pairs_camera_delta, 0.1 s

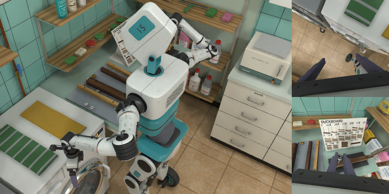R 72 -433 2051, -44 18 88, 78 -42 47, 21. L -338 370 1459, -4 71 70, -9 -70 71, 128. Base. Camera 2254, 5 -71 -71

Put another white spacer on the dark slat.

R: position x=-1 y=+18 z=+18 rotation rx=+0.0 ry=+0.1 rz=-0.1 grip=-20 | L: position x=+0 y=+0 z=+0 | base forward=+0 left=+0 turn_left=+0.0
